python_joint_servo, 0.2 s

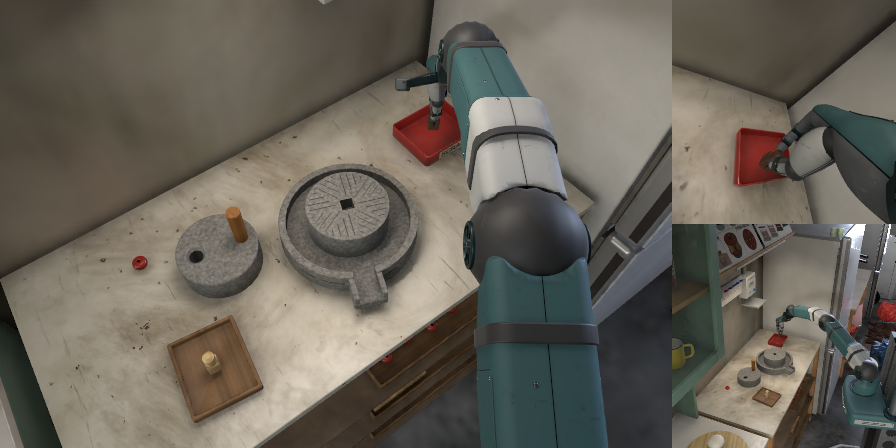R joints 52 64 44 36 0, 551 -607 118, -1 1 -100, 61 -79 -1, 4, tips 15 32 124, 16 59 125, 7 44 63. Torso joints 580. Base. Camera 214 19 789, 39 -40 -83, -76 -64 -5
arm.servo_j([0.910, 1.111, 0.771, 0.625, 0.001])
arm.gripper.move(0.004)
arm.move_thumb(0.015, 0.032, 0.124)
arm.move_index(0.016, 0.059, 0.125)
arm.move_middle(0.007, 0.044, 0.063)
torso.move(0.580)
base.move(0.000, 0.000, 0.000)

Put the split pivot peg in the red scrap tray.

arm.servo_j([0.925, 1.244, 0.628, 0.622, 0.003])
arm.gripper.move(0.000)
arm.move_thumb(0.016, 0.046, 0.120)
arm.move_index(0.018, 0.047, 0.121)
